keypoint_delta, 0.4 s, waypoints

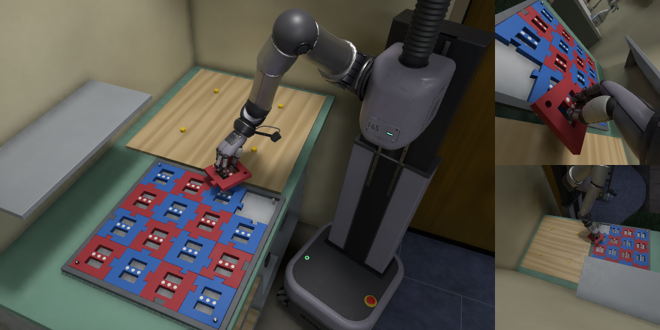R -51 768 793, -11 99 -4, -75 -11 -65, 11, tips 14 33 105, 19 57 107, 3 56 107, -8 34 54. Base. Camera 1655, 0 69 73, 100 0 0

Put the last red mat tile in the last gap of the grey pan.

R523500468493500491515502500t500512496i500493499m500493498r500500499 B499501500
